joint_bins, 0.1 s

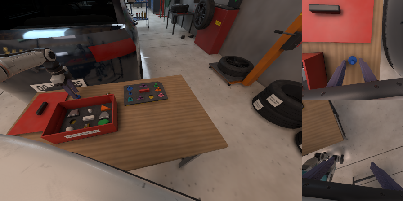R joints -7 114 34 110 -58 104 -148, 337 -380 333, 0 0 -100, 0 -100 0, 128. L joints 84 68 -101 48 99 -76 104, 451 642 35, 0 0 -100, 82 57 0, 46. Torso joints 374. Base. Head 17 49. Camera 144 23 520, 62 19 -76, 30 -96 0

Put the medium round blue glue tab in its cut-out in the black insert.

128 128 128 128 128 128 128 255 126 127 128 127 129 130 127 91 128 128 128 128 128 128
